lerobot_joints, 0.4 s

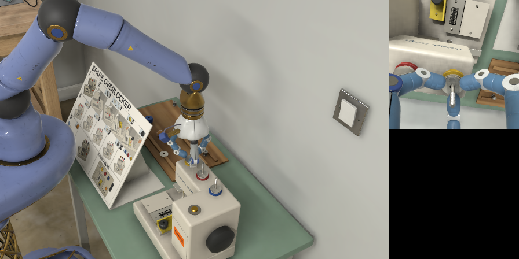R joints 73 34 32 98 -21 54 -89, 372 -363 224, 0 0 -100, 55 83 0, 21, tips 0 -21 133, 15 8 133, -16 9 133. Torso joints 572. Base. Camera -288 -1024 1037, 57 56 -61, 72 -69 4
{"j1.pos": 72.9, "j2.pos": 33.7, "j3.pos": 31.9, "j4.pos": 97.7, "j5.pos": -21.2, "j6.pos": 54.5, "j7.pos": -89.5, "grip.pos": 15, "thumb_x.pos": 0.0, "thumb_y.pos": -20.5, "thumb_z.pos": 132.9, "index_x.pos": 14.8, "index_y.pos": 8.1, "index_z.pos": 132.6, "middle_x.pos": -16.0, "middle_y.pos": 8.5, "middle_z.pos": 132.6, "t1.pos": 572.2, "forward.pos": 0.0, "left.pos": 0.0, "turn_left.pos": 0.0}

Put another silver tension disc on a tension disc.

{"j1.pos": 72.9, "j2.pos": 33.7, "j3.pos": 31.9, "j4.pos": 97.7, "j5.pos": -21.2, "j6.pos": 54.4, "j7.pos": -89.5, "grip.pos": 20, "thumb_x.pos": 0.0, "thumb_y.pos": -24.9, "thumb_z.pos": 132.8, "index_x.pos": 19.1, "index_y.pos": 10.8, "index_z.pos": 132.6, "middle_x.pos": -19.8, "middle_y.pos": 10.7, "middle_z.pos": 132.6, "t1.pos": 572.2, "forward.pos": 0.0, "left.pos": 0.0, "turn_left.pos": 0.0}
